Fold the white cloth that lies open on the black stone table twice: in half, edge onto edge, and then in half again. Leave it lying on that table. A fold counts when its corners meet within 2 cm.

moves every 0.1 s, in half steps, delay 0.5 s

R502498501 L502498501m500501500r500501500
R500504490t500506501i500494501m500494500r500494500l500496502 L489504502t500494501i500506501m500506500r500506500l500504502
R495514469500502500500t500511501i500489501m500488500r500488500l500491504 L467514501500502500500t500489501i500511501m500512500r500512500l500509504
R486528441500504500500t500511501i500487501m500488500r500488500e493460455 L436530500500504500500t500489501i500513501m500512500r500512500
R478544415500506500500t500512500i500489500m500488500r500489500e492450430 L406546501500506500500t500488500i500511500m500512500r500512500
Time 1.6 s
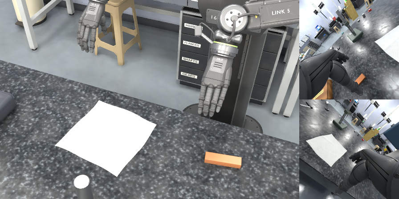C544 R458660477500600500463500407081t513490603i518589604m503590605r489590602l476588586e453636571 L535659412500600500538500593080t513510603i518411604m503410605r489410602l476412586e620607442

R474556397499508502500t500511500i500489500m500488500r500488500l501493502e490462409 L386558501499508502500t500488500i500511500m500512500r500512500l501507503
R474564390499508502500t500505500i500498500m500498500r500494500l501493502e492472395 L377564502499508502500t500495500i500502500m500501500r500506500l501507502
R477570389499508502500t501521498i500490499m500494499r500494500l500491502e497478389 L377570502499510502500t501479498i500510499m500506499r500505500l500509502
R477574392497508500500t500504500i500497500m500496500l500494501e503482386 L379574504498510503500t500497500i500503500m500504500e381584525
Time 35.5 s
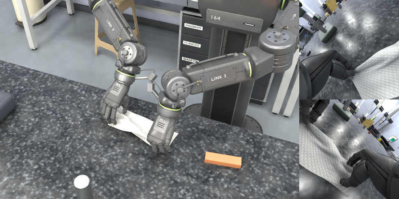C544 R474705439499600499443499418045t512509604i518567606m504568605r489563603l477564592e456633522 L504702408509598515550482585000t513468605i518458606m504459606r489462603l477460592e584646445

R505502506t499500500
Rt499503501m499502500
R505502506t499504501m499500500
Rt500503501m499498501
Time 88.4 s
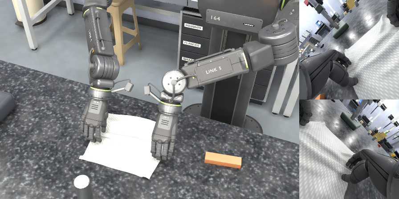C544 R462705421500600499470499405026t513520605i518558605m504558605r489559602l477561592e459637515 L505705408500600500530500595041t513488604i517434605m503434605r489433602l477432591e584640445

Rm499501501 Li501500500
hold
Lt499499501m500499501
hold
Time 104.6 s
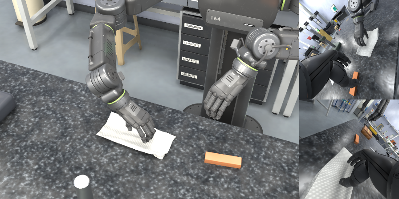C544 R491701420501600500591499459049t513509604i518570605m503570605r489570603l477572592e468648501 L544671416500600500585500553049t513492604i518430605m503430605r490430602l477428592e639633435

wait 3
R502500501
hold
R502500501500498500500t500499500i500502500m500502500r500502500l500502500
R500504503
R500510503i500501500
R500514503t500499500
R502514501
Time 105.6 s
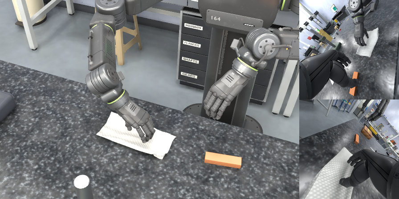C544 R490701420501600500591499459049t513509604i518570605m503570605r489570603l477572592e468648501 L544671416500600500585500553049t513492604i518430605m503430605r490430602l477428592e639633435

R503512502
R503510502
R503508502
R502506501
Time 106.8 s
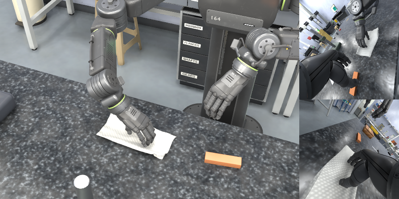C544 R491705420501600500591499459052t513507605i518571605m503572605r489571603l476574592e469651501 L544671416500600500585500553049t513492604i518430605m503430605r490430602l477428592e639633435

hold
R501506506
R503504510500502500500
R504504515500504500500
R504504518500506500500t501500500m501501501
R505504521500508500500
R505504521i499501500
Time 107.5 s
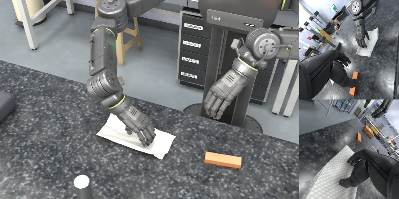C544 R491705420501600500591499459052t512507604i518571605m503571605r489571603l476574592e469651500 L544671416500600500585500553049t513492604i518430605m503430605r490430602l477428592e639633435

R504504518502506501500
Ri500501500
Rt502500500i501500500
hold
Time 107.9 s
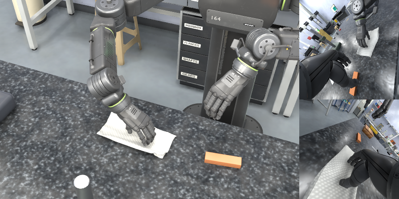C544 R491705422501600499590499457052t512507604i518571605m503572605r489571603l476574592e466650503 L544671416500600500585500553049t513492604i518430605m503430605r490430602l477428592e639633435

hold
hold
R500504500
R498504496
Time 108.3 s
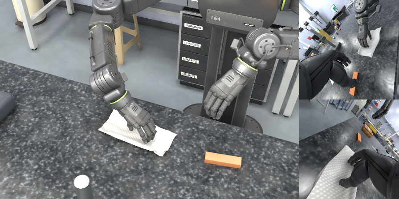C544 R491705424501600499589499454053t512507604i517572605m504572605r489571603l476574592e465650506 L544671416500600500585500553049t513492604i518430605m503430605r490430602l477428592e639633435

R494504488500498500500t500499500m500499500
R488506479t499500500
R485506469501500498500
R481504461
R477504456t498500500m499500500
R477506454
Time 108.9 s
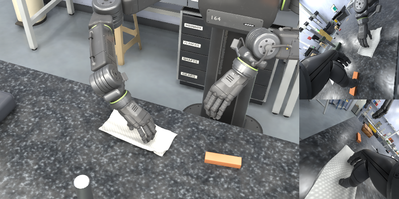C544 R491705423501600499589499454053t514507604i518572605m504572605r489571603l476574592e465650505 L544671417500600500585500553049t513492604i518430605m503430605r490430602l477428592e639633435

R478504455
R481504459t497500500m500501500
R483504468t497501501
R488504476
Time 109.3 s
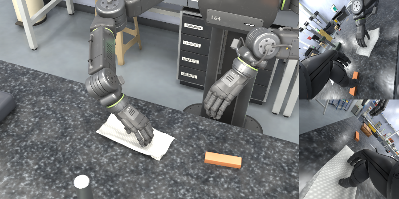C544 R489705418502600500589499454053t514507604i518572605m504571605r489571603l476574592e470652499 L544671417500600500585500553049t513492604i518430605m503430605r490430602l477428592e639633435

R492504487
Rt498500500l500499500
Rt500507499i499496500m500498500r500495500l500494500
Rt500517498i499491499m500495499
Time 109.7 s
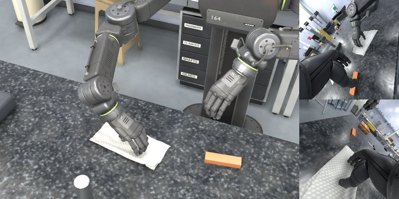C544 R486705412502600500589499454053t514506604i518572605m503571605r489571603l476574592e478652492 L544671416500600500585500553049t513492604i518430605m503430605r490430602l477428592e639633435

Rt501524496i499488499m500493499
Rt501518497i500490499m500493499r500495500l500496500
Rt501508499i500493500m500493500r500492500l500493500
Rt500499501m500494501r500491500l500491500
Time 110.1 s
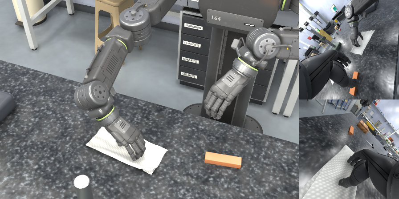C544 R484705408501600500589499454053t513506605i518572605m503572605r489571603l477573592e489652484 L545671416500600500585500553049t513492604i518430605m503430605r490430602l477428592e639633435

Rt499496502r500493499
Rm500497500r500494500l501495500
Ri500498500m500497500l501496500
Rr500496500l500496500
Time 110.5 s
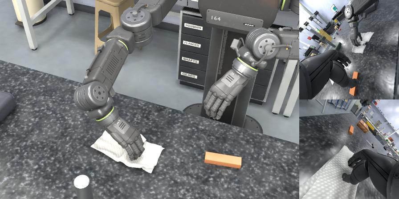C544 R484705408501600500589499454026t514525602i517562605m503565604r489566603l476567592e489652484 L544671416500600500585500553049t513492604i518430605m503430605r490430602l477428592e639633435

hold
Rr500498500l500498500
Rt498488501i501508501m500507501r500506500l501508500
Rt497481501i500510501m500508501r501507501l501508500
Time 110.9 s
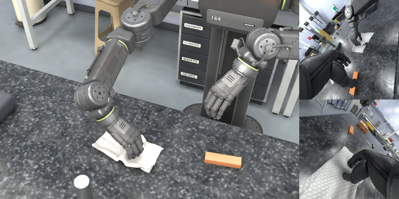C544 R484705408502600500589498454021t513525603i517558605m503559605r489556602l477558592e489652484 L545671416500600500585500553049t513492604i518430605m503430605r490430602l477428592e639633435

Rm500508501r501507500l501507500
Ri500509500m500508500r501507500l502504500
Ri500509500m500508500r500507500
Rm500508500r500508500l501502500
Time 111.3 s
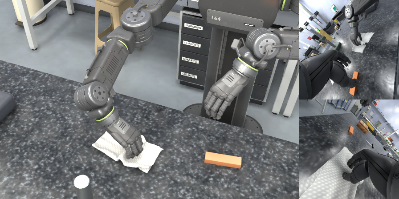C544 R484705408501600500589499454022t513524604i517557605m503558605r489554602l477556592e489652484 L545671416500600500585500553049t513492604i518430605m503430605r490430602l477428592e639633435

Rr499508500l500502500
Rr499507499
Rr499505499
Rl500501500
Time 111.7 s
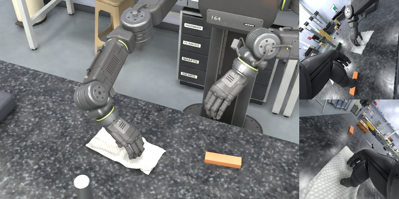C544 R484705408501600500589499454048t510508604i517569605m503568605r490563603l479564592e489652484 L545671416500600500585500553049t513492604i518430605m503430605r490430602l477428592e639633435

hold
hold
R501496506500502500500l500501500
R501488506500508500500
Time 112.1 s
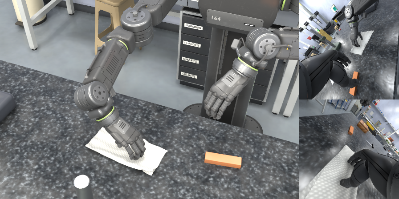C544 R484705408501600500589499454052t510508604i517572606m503572605r489572602l479566592e489652484 L545671416500600500585500553049t513492604i518430605m503430605r490430602l477428592e639633435

R495472506500514500500
R489456512498522499500
R476442520498532499500l500501500
R462438525498540499500
R465452521500532500500
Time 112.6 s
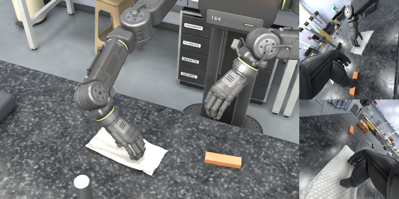C544 R484705408501600500588499453054t510507604i517573606m503573605r489573602l479567592e487652485 L545671416500600500585500553049t513492604i518430605m503430605r490430602l477428592e639633435

Rl500501500
hold
hold
Rl500501500
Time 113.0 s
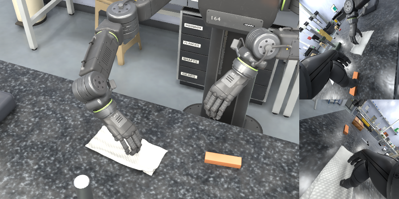C544 R480697410501600500580499440055t510506604i517573606m503573605r489573602l479567592e475648494 L544671416500600500585500553049t513492604i518430605m503430605r490430602l477428592e639633435

hold
R493494507500506500500
R482488511500512500500l500501500
R463484520500524500500
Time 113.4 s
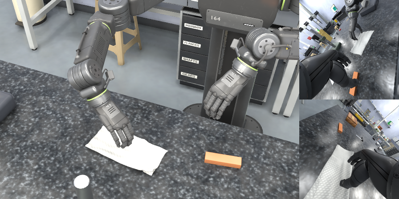C544 R477694411501600500575499434055t510506604i517573606m503573605r489573602l478568592e471647497 L544671416500600500585500553049t513492604i518430605m503430605r490430602l477428592e639633435

R447480526500532500500
R433482531500540500500l500501500
R427484533499542502500
R425486535499544502500
R425490535500544500500l499501500e469484546
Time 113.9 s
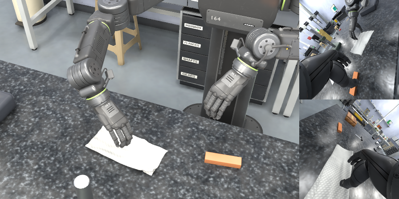C544 R476693412501600500573499431055t510506604i517573606m503573605r489573602l478570592e469646500 L544671416500600500585500553049t513492604i518430605m503430605r490430602l477428592e639633435

R425492535502544501500e473484540
R424496534500542500500l499501500
R428496532500540500500l500501500
R436500530500536500500l500501500
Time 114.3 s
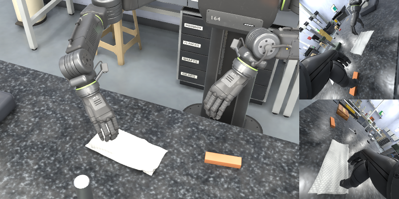C544 R465690416501600500557499418055t510506604i517573606m503573605r489573602l478571592e462644508 L544671416500600500585500553049t513492604i518430605m503430605r490430602l477428592e639633435

R450500525500530503500l500502500
R461500519500524503500l500502499
R476498512
R487498508500508500500l500501500
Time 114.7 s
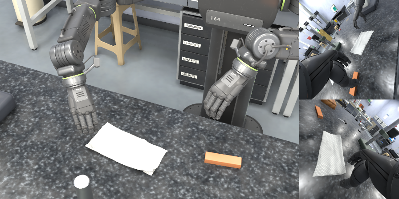C544 R453690421501600500535500406055t510506604i517573606m503573605r489573602l477572592e458642515 L544671416500600500585500553049t513492604i518430605m503430605r490430602l477428592e639633435

Rl499503499
hold
hold
hold
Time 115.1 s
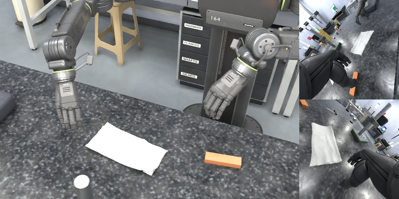C544 R444690425500600500519500402055t510506604i517573606m503573605r489573602l477574592e457642519 L544671416500600500585500553049t513492604i518430605m503430605r490430602l477428592e639633435

hold
R504498501
hold
hold
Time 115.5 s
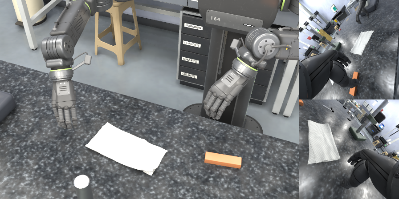C544 R443690425500600500517500401055t510506604i517573606m503573605r489573602l477573592e456642519 L544671416500600500585500553049t513492604i518430605m503430605r490430602l477428592e639633435

hold
Rt501502500i500498500m500503500r500503500l500504499
Rt501506500i500494500m500510500r501508500l501505498
Rm500510500r500510499l501504499
R503498502m500510500r500510499l500504499
Rm500510499r499510498
Rm500510498r499510498l499504498
Rm500510498r499509498
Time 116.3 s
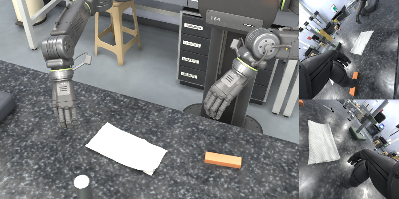C544 R443690425500600500517500402054t511508604i517571606m503577605r489576602l477576591e456642519 L544671416500600500585500553049t513492604i518430605m503430605r490430602l477428592e639633435

Rm500509498r500507498
Rm500507498r500505499
Rm500506499r500504499
Rm500504499r500503499
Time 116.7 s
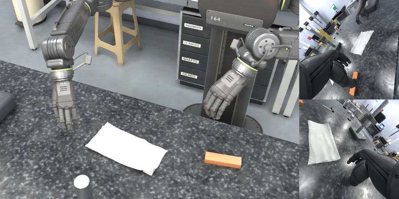C544 R443690425500600500517500402054t511512604i517567606m503590604r489589600l478578590e456642519 L544671416500600500585500553049t513492604i518430605m503430605r490430602l477428592e639633435

Rm500503500r500503499
Rm500503500r500503499
Rm500503500l499503499
R507498500500504500500m500504499r500502500
